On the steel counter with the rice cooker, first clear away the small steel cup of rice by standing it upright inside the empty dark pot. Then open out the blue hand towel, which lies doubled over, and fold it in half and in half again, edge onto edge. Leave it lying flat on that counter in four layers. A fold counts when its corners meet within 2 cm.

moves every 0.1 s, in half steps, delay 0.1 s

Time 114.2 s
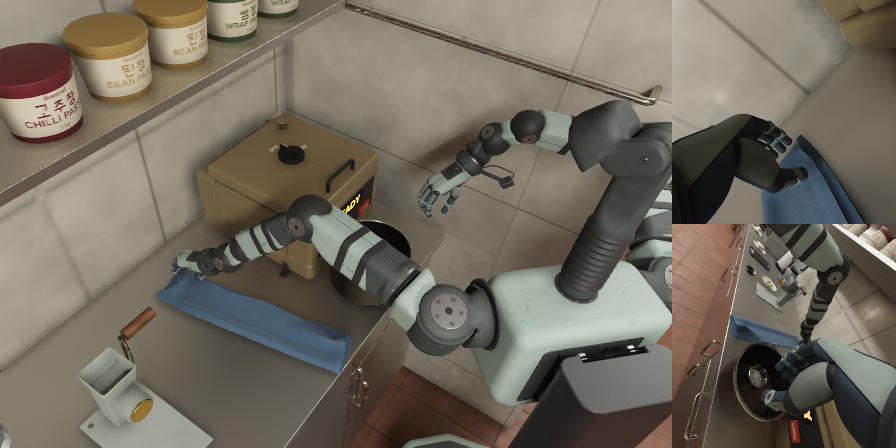C545 R569702462491599496407490464028t513519605i517560605m503559606r490560602e662657463 L422760460479597510588523458033t513483604i518438605m503438605r489438602e499671419

L505478495492500483500
L503486496495500491500
hold
hold
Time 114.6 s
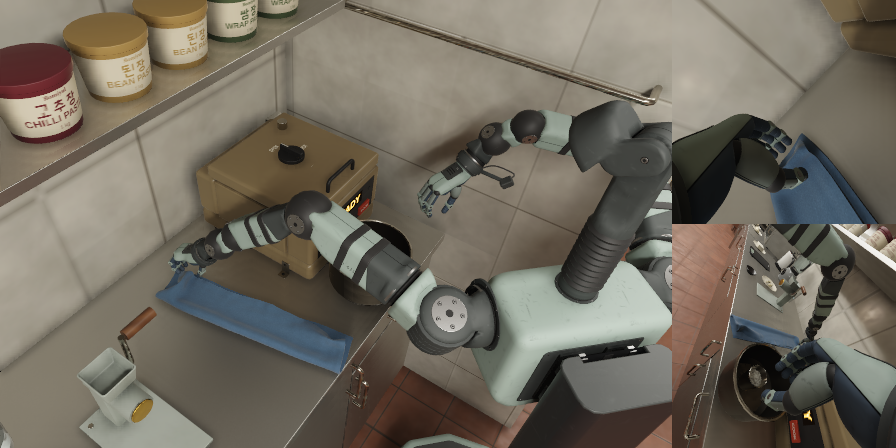C545 R569702462491599496407490464028t513519605i517560605m503559606r490560602e662657463 L423756459490599505589511457033t513483605i518438605m503438605r489438602e498667417

hold
L504510498500500496500
L504522498497500492500
L504528498495500493500
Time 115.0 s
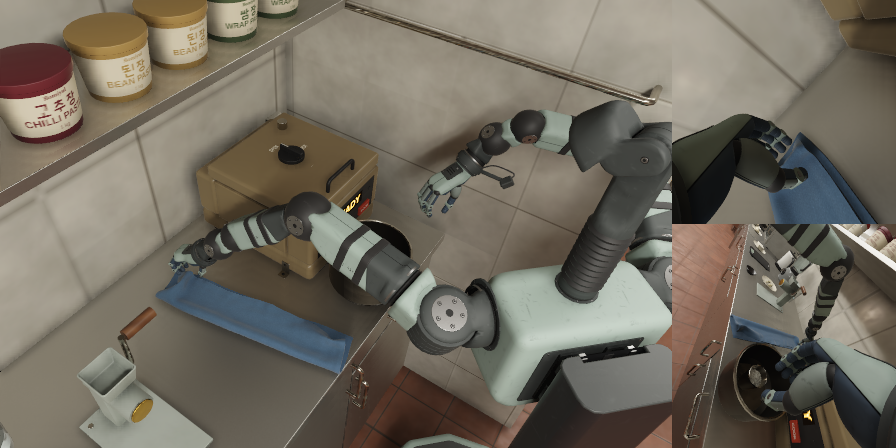C545 R569702462491599496407490464028t513519605i517560605m503559606r490560602e662657463 L423758459492600504590509457033t513483605i518438605m503438605r489438602e498668417

L502526500497500492500
L502522500497500494500
L502516500497500494500
L498508502
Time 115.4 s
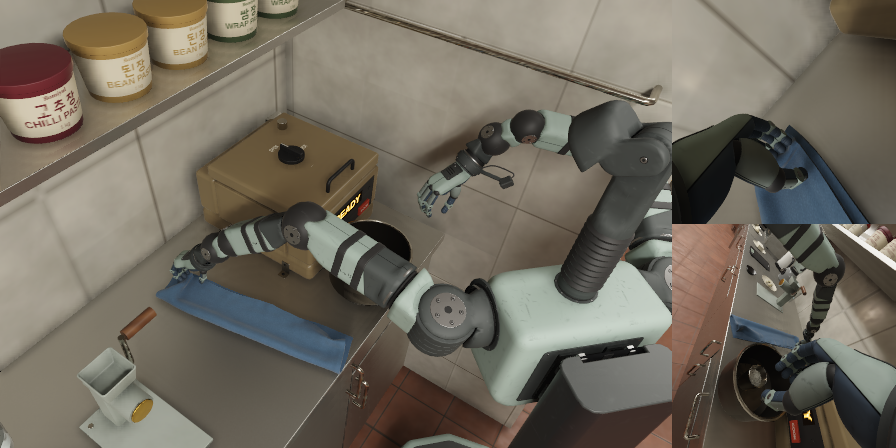C545 R569702462491599496407490464028t513519605i517560605m503559606r490560602e662657463 L423764459497600501590503456033t513483605i518438605m503438605r489438602e497674417

L494502503500500496500
L492498503
L492496503
L496488500
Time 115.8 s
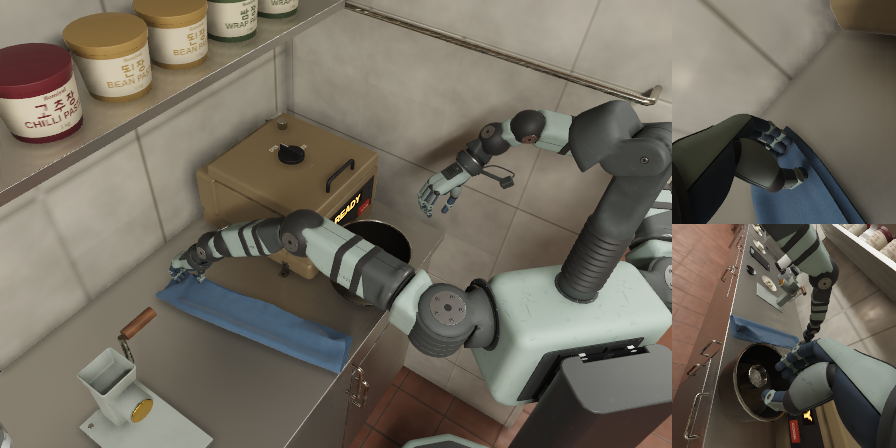C545 R569702462491599496407490464028t513519605i517560605m503559606r490560602e662657463 L421765460500600500590500456033t513483605i518438605m503438605r489438602e496679416

L501478496
L509460489500510500500
L518444482500522500500
L534448470500530500500
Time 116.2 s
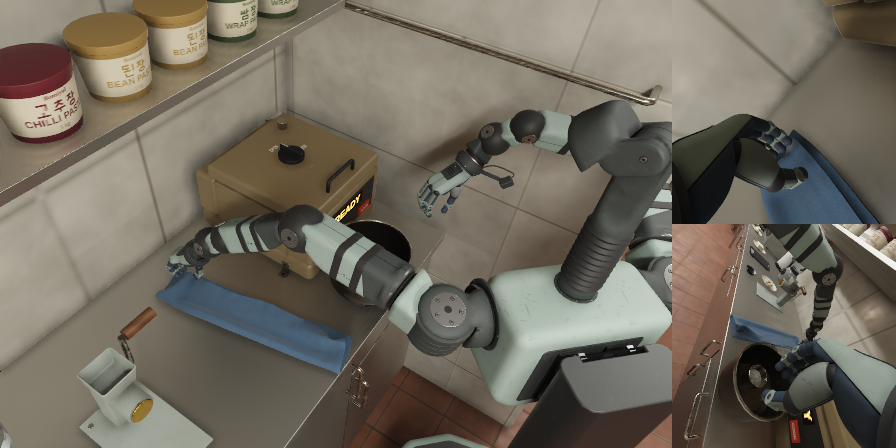C545 R569702462491599496407490464028t513519605i517560605m503559606r490560602e662657463 L422759459500600500588500452033t513483605i518438605m503438605r489438602e495675416

L550460464500534500500
L563476458500538500500
L569488457500538500500
L571492457500536500500
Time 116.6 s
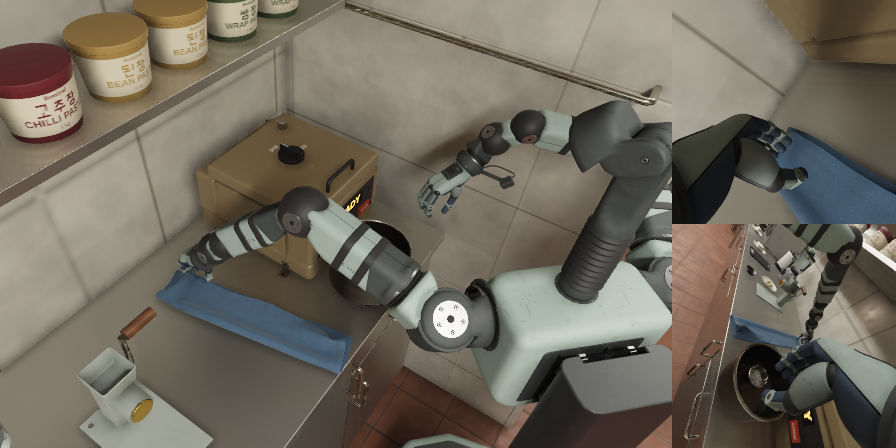C545 R569702462491599496407490464028t513519605i517560605m503559606r490560602e662657463 L434752450500600500570500428033t513483605i518438605m503438605r489438602e497656409

L573492457500536500500
L571492457500536500500
L573494457500536498500
L573494457500536498500
